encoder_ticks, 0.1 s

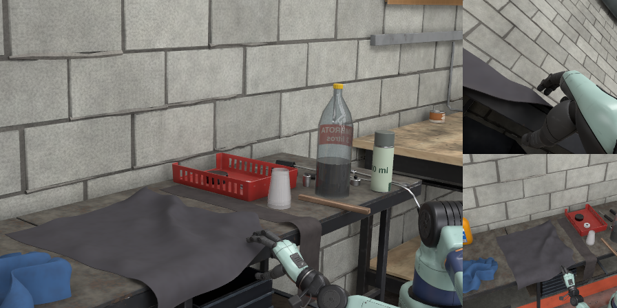R joints -92 118 -75 124 -29 20 148, 494 -31 881, 68 -68 -27, 19 -20 96, 80, tips 15 0 125, 23 94 125, 6 95 125, -10 40 66, -21 39 60. Camera 687 1647 1524, -7 -97 -22, -100 7 2
1001,3389,1196,3455,1723,2278,3728,80,15,0,125,23,94,125,6,95,125,-10,40,66,-21,39,60

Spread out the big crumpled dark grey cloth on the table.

1014,3391,1195,3454,1698,2271,3756,79,15,0,125,23,94,125,6,94,125,-10,40,66,-21,40,59
